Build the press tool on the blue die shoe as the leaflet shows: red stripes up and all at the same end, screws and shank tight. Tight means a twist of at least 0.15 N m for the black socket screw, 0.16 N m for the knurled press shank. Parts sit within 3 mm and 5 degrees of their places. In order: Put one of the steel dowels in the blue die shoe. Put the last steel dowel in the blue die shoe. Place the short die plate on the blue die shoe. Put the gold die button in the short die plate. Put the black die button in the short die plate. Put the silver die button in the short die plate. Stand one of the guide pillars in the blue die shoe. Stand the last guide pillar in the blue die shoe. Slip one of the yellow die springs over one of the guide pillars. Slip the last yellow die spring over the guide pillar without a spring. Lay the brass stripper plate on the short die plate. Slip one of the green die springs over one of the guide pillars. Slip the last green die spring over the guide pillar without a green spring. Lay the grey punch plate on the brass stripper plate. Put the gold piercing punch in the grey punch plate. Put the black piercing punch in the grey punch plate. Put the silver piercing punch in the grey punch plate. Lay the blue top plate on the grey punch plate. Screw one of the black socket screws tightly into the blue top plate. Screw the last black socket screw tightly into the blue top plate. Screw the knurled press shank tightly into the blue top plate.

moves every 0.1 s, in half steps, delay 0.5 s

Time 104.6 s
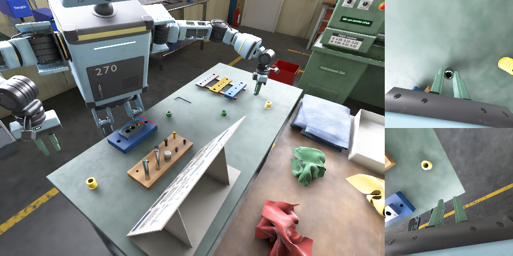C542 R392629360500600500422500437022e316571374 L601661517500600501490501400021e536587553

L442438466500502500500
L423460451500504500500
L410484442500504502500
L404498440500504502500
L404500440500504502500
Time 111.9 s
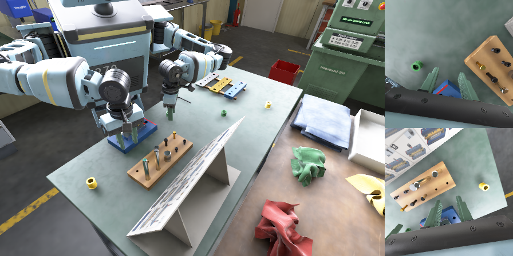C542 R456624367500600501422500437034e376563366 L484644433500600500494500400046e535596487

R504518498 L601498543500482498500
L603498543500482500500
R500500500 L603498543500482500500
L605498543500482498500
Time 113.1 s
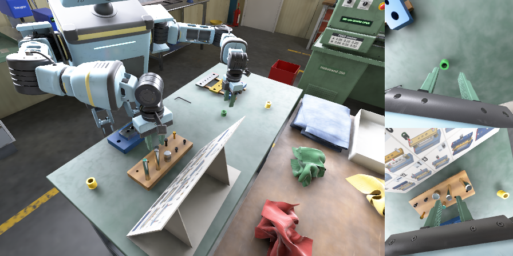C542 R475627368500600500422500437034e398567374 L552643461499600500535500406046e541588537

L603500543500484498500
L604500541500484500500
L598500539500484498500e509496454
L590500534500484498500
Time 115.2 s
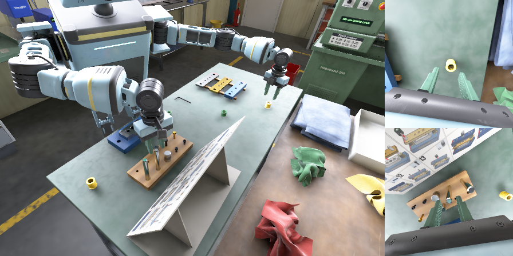C542 R475632368500600500422500437034e398570373 L609647486500600500565500424046e543589524

hold
hold
hold
R500500500500500500466
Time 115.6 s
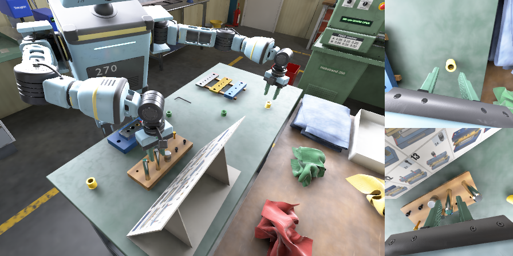C542 R475642368500600500422500437034e399574373 L609647486500600500565500424046e543588524

hold
hold
hold
hold
hold
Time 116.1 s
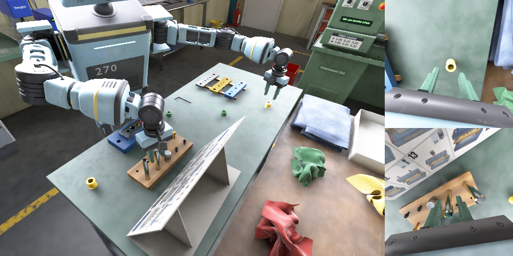C542 R475643369500600500422500437034e399574373 L609647486500600500565500424046e543588524

R500482498
R500462500
R498440506
R493432518
R485436543
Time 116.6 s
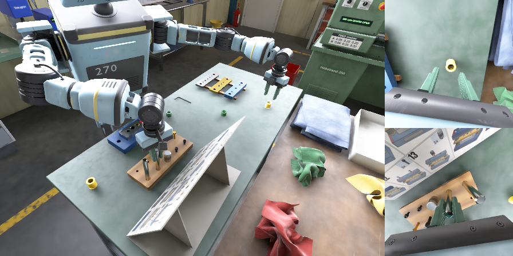C542 R475643368500600500422500437016e399574373 L609647486500600500565500424046e543588524

R475450575
R468470594
R463486602
R463498604500498502500
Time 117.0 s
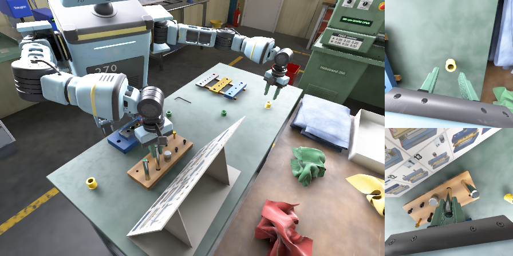C542 R475636369500600500422500437015e398571373 L609647486500600500565500424046e543588524

R463498602e496478504
R463498602e503476508
R463498604502500500500
R463496604
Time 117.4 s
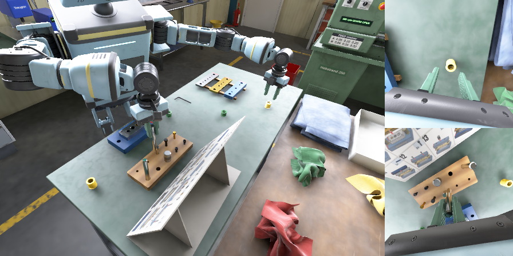C542 R470625383501600500422500437015e393563372 L609647486500600500565500424046e543588524

R463500602502498500500
R468516592
R473534576
R483542549
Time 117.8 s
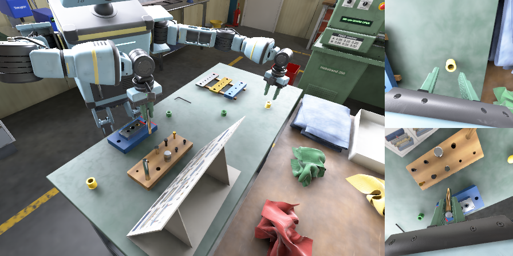C542 R461625408500600499423500436015e393557374 L609647486500600500565500424046e543588524

R493542522
R500534506
R500524502
R500510500e504496504
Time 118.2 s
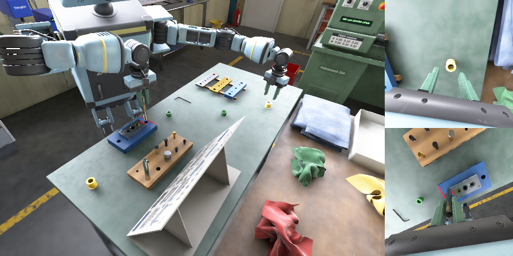C542 R454626427500600500423500436015e397556376 L609647486500600500565500424046e543588524

R500502500e500492502
Re500500500
hold
hold
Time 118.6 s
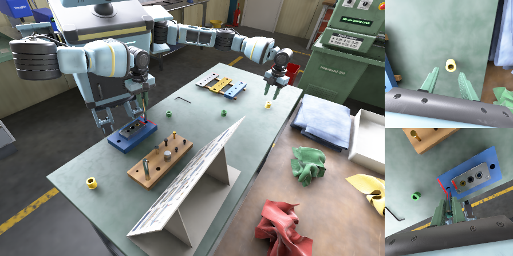C542 R451635434500600500423500436015e401560378 L609647486500600500565500424046e543588524

R500502500
R500506500
R500510502
R500510500
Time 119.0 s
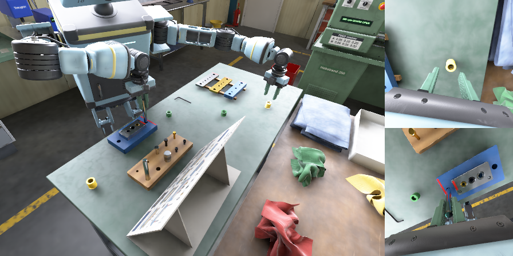C542 R451636434500600500423500436015e402560378 L609647486500600500565500424046e543588524

R500508500
R498508500
R500508500
R500508500
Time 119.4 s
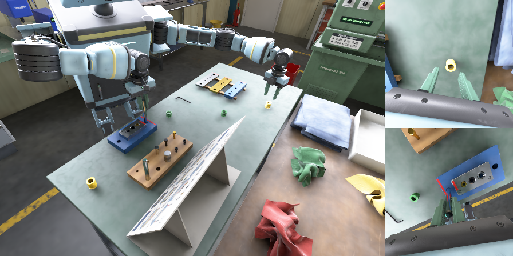C542 R451637434500600500423500436015e402560378 L609647486500600500565500424046e543589524

R500508500
R500508500
R500508500
R500508500
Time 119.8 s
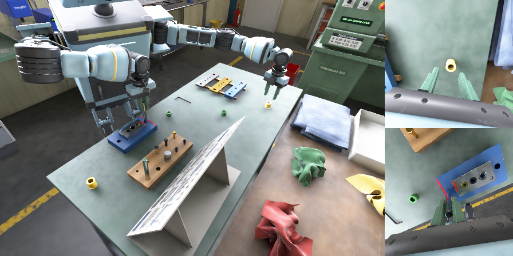C542 R451639434500600501423501436015e402562378 L609647486500600500565500424046e543589524

hold
hold
hold
R500500500500500500519
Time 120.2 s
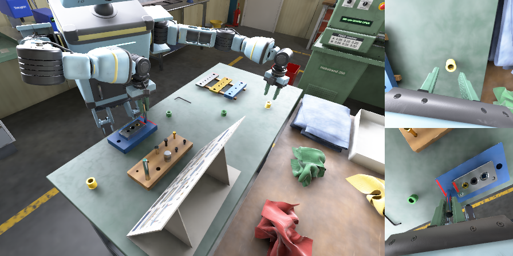C542 R452641434500600501423500436015e403563378 L609647486500600500565500424046e543589524

hold
hold
hold
R498490500
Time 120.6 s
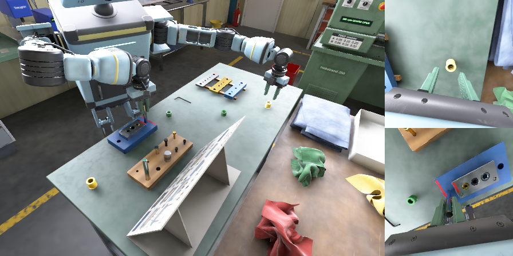C542 R452642434500600500423500436015e403563378 L609647486500600500565500424046e543589524

R498472500
R500458500
R500454500
R500452496
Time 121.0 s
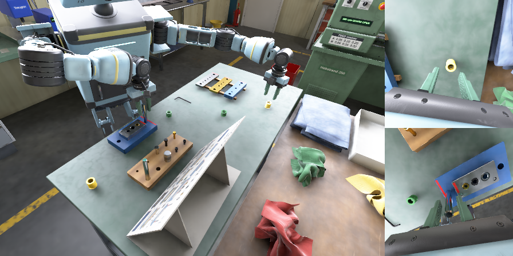C542 R452642434500600500423500436034e403563378 L609647486500600500565500424046e543589524

R503448490
R506454468
R512472435e465492484
R518488407e457502477
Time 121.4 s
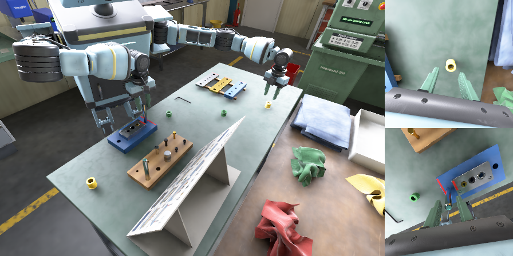C542 R451636434500600501423501436034e402561378 L609647486500600500565500424046e543589524

R521494397
R521498397
R521498397
R521496397
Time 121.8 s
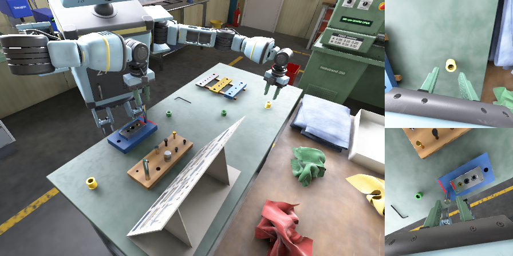C542 R452626429500600500423501436034e398556377 L609647486500600500565500424046e543589524

R519496397
R519498397
R521498397
R523498399
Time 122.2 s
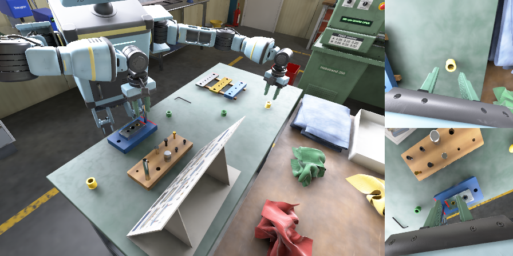C542 R457624404500600501423501436034e388559371 L609647486500600500565500424046e543588524

R523498399498500500500
R520498405
R517502419
R512512443
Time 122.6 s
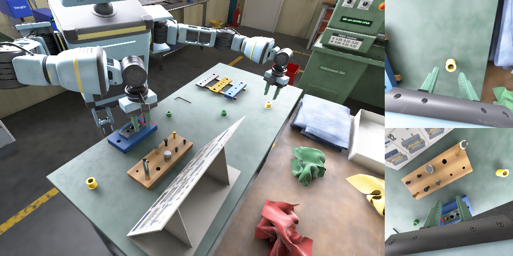C542 R461624384500600501423501436034e385561369 L609647486500600500565500424046e543588524

R508522470
R505522490
hold
hold
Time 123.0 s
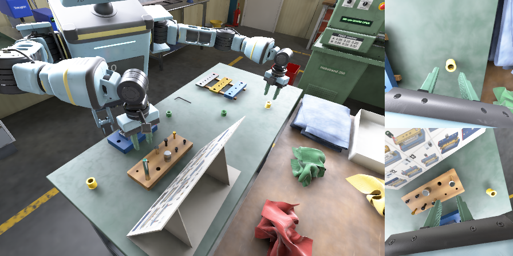C542 R466623363500600501423500436034e388564370 L609647486500600500565500424046e543588524

hold
hold
R500512500
R500526500
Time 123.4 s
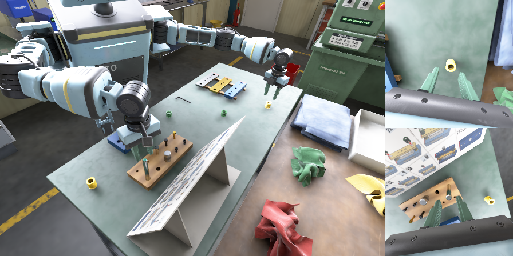C542 R467627357500600500424500436034e391568370 L609647486500600500565500424046e543588524

R498542500e498510498
R500548500e500516498
R500548500
R500542500
R500534500
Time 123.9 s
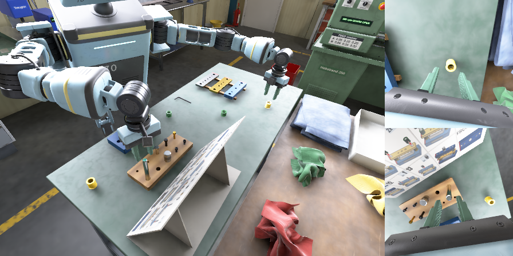C542 R467629357500600500423500436034e391569370 L609647486500600500565500424046e543588524

R500524500
R500512500
hold
hold
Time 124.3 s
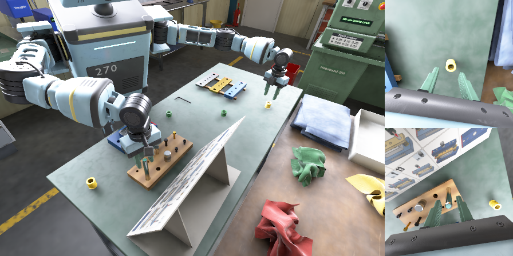C542 R467638357500600500423500436034e391572370 L609647486500600500565500424046e543588524

hold
R500500500500500498466
hold
R500500500500500500500
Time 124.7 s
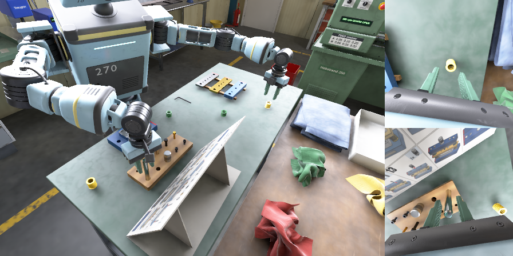C542 R467643357500600500423500436034e392575370 L609647486500600500565500424046e543588524

hold
hold
hold
hold
hold
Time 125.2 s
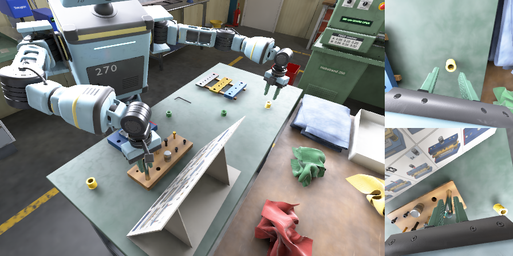C542 R467643357501600500423501436016e391575369 L609647486500600500565500424046e543588524

R500482500
R498464500
R493452508
R483452521
R463466544
R446484563
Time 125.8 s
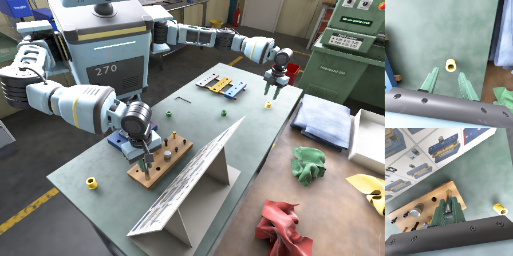C542 R467643357501600500423501436015e391575369 L609647486500600500565500424046e543588524

R435494574
R435496576e443482488
R435498576e450480493
R435498576502500502500
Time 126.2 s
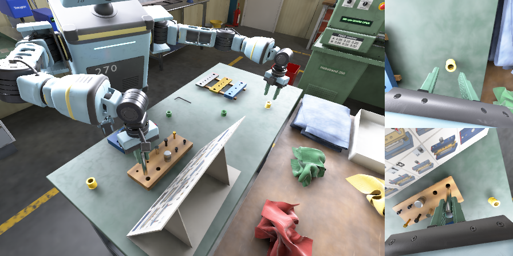C542 R464633360501600500423500436015e388570369 L609647486500600500565500424046e543588524

R433498576
R433500576
R439498570
R448498563
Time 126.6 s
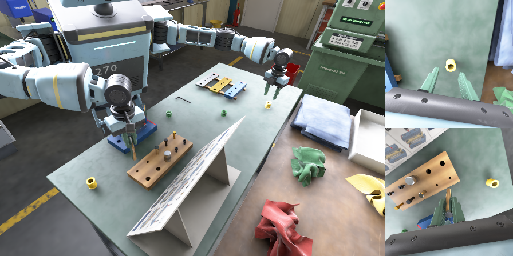C542 R450632376501600500423501436015e375566365 L609647486500600500565500424046e543588524

R463506546e488492501
R478516529
R491520513
R498520504
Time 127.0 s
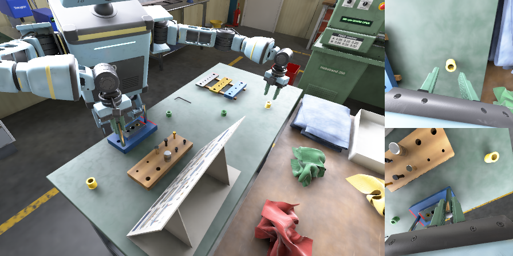C542 R436632392501600500423500436015e366563364 L609647486500600500565500424046e543588524

hold
R500502502
hold
hold
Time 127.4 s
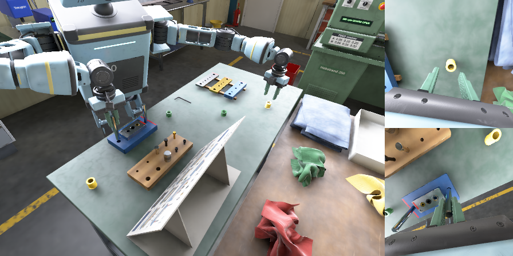C542 R429634401500600500423500436015e362562364 L609647486500600500565500424046e543588524

R500500500
R500502500
R500506500
R500508500
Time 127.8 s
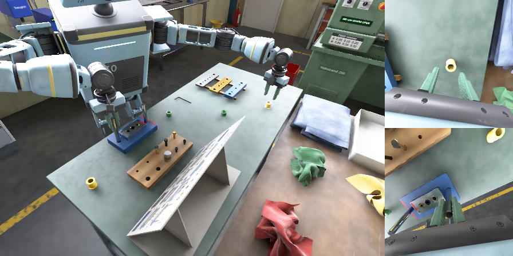C542 R429636401500600500423500436015e363564364 L609647486500600500565500424046e543588524

R500508500
R500508500
R500510500
R500508500
R500508500
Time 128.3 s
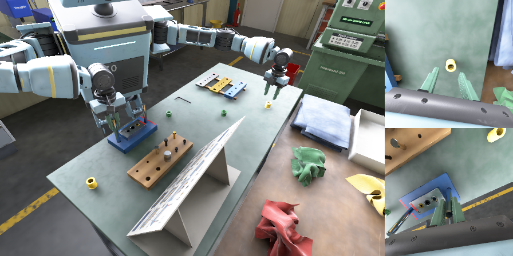C542 R429637401500600500423500436015e363564364 L609647486500600500565500424046e543588524

R500508500
R500508500
R500508500
R500508502
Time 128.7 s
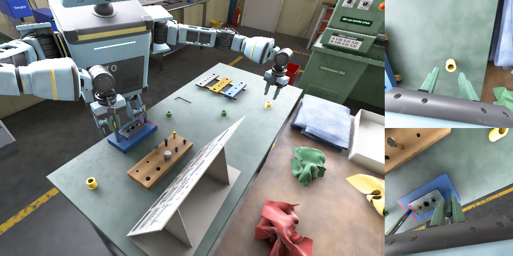C542 R429640401500600500423500436015e363566364 L609647486500600500565500424046e543588524

hold
hold
R500500500
hold
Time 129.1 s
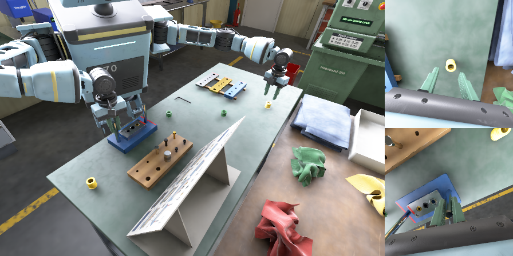C542 R429641401500600500424500436015e364567364 L609647486500600500565500424046e543588524

R500500500500500500531
hold
hold
hold
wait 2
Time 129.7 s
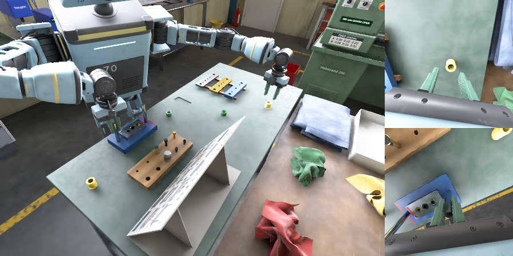C542 R429642401500600500424500436015e364567363 L609647486500600500565500424046e543588524

R500498500
R500482500
R500462500
R500452500
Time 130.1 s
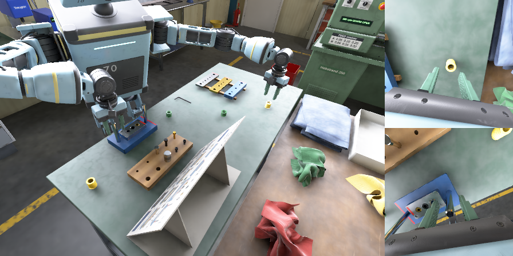C542 R429642401500600500424500436046e364567363 L609647486500600500565500424046e543588524

R500450500
R498446494e489468507
R497444482
R489470449
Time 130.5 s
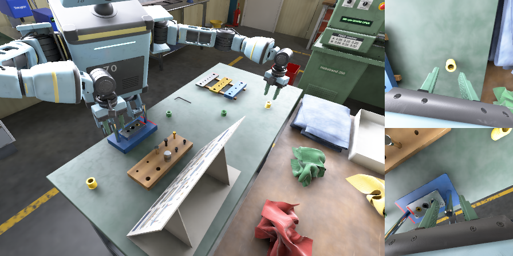C542 R429641401500600500424500436046e364567364 L609647486500600500565500424046e543588524

R481502419
R476528402
R478538402
R480544404e464524500
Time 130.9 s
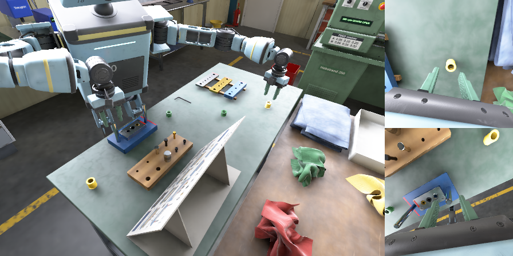C542 R429630401500600500424500436046e361561365 L609647486500600500565500424046e543589524

R480544404
R478544404
R478548408
R483550427
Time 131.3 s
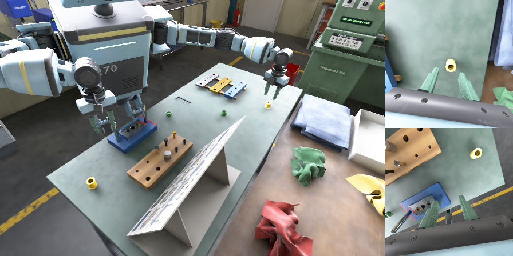C542 R425628385500600500424500436046e351563364 L609647486500600500565500424046e543589524

R489554447
R496550472
R499538490
R500520498
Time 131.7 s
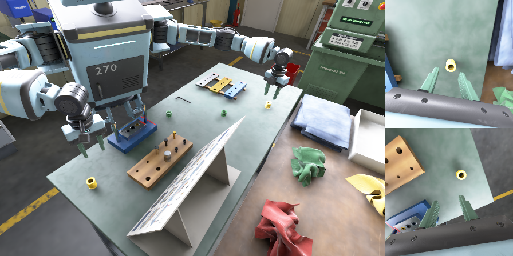C542 R421638364500600501424500436046e345569364 L609647486500600500565500424046e543588524

hold
hold
R500510500
R500518498
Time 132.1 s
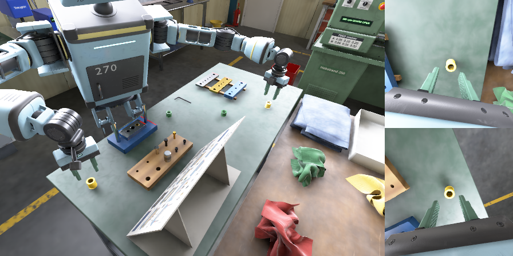C542 R418649352500600501424500435046e344575364 L609647486500600500565500424046e543588524

R500524498
R500524498
R500524500
R500518500e504500498
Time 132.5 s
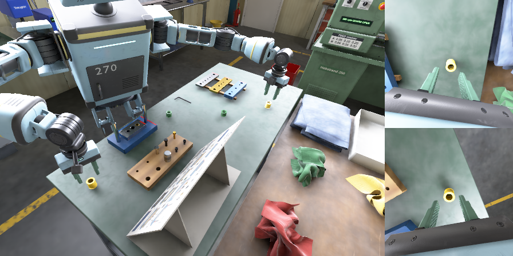C542 R418652352500600500424500436046e344576363 L609647486500600500565500424046e543588524

hold
hold
hold
hold
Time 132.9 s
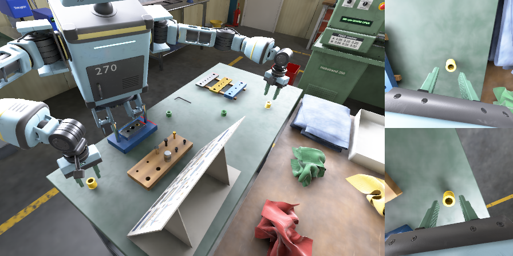C542 R418657352500600500424500436046e345578363 L609647486500600500565500424046e543588524

R500502500500502500460
R500500500500502500460
R500500500500500500460
R500500500500500500472
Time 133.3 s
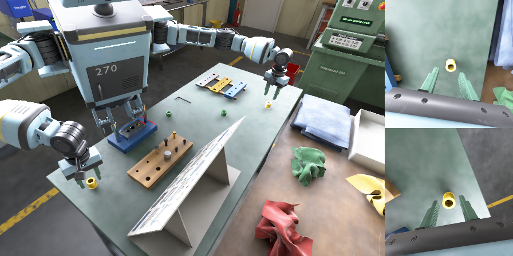C542 R418659352500600500424500436046e346578363 L609647486500600500565500424046e543588524

hold
hold
R500474498
R502444500
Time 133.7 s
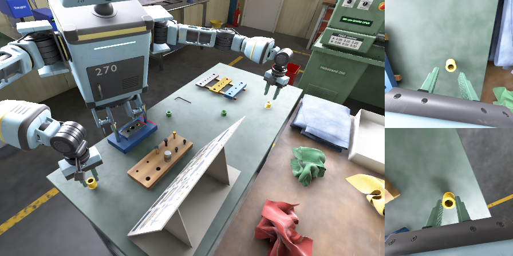C542 R418659352500600500423500436028e346578363 L609647486500600500565500424046e543588524

R503414510
R504402524
R511406547
R517424571e506460504
R520444590502498500500e518464503
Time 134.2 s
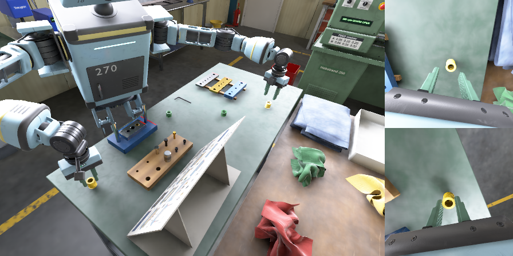C542 R418657351500600500423500436027e345577363 L609647486500600500565500424046e543588524

R521458600e524472502
R521468606e534472502
R523468606
R523470604
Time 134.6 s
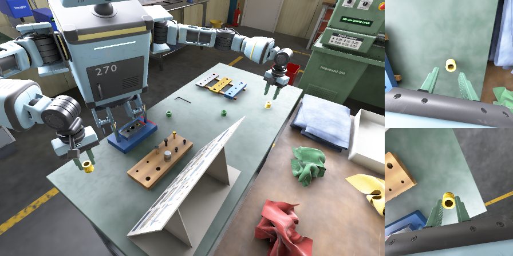C542 R420637357501600500423500436027e343570364 L609647486500600500565500424046e543588524

R520476596
R517484575
R511500551
R504512524
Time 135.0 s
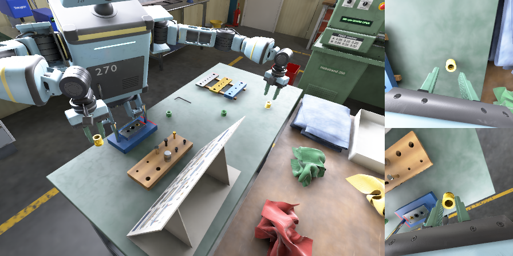C542 R424627378500600500423500436027e348563365 L609647486500600500565500424046e543588524

R501518508500498500500
R500514502
R500504500500500500500
hold
